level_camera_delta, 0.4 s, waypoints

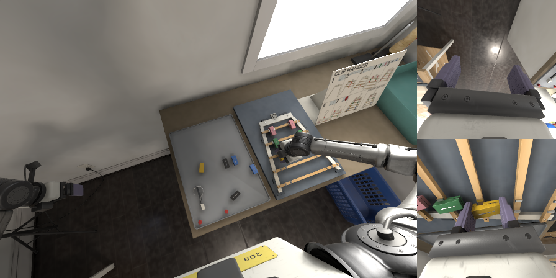R 366 746 203, 0 100 1, 32 1 -95, 47. L -518 589 14, 0 100 0, 95 0 31, 94. Base. Head -18 69. Camera 800, 0 93 36, 100 0 0

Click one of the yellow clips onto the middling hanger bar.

R500512500500500500487 B500500500
